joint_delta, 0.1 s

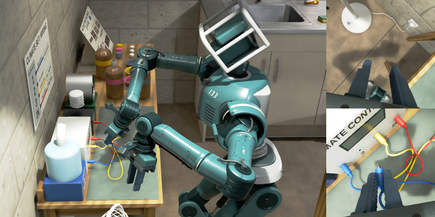R joints 97 12 -108 95 -112 86 -64, 514 -51 113, 43 -26 -87, -51 -86 1, 11. L joints 118 79 -99 117 -91 98 -113, 405 384 251, 23 13 -97, 49 -87 0, 30. Torso joints 329. Base. Camera 378 1468 1162, -5 -86 -51, -100 4 2

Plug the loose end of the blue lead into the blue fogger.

R489422511447490463430489 L500501500500500499499500 B500500500
